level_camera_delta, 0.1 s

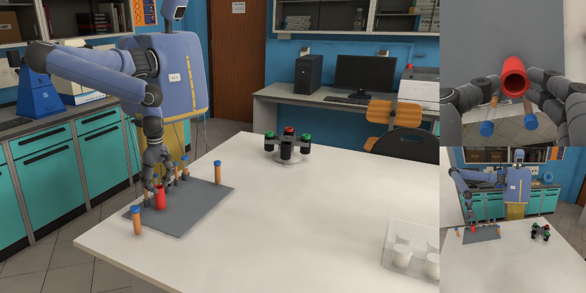R -255 652 1196, 0 100 0, -71 0 -70, 32, tips 0 -27 175, 15 28 178, -15 27 177. Base. Camera 1666, -1 38 93, 100 2 0

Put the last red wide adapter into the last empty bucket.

R510470506500500500485t500523491i500480494m500482495 B500500500
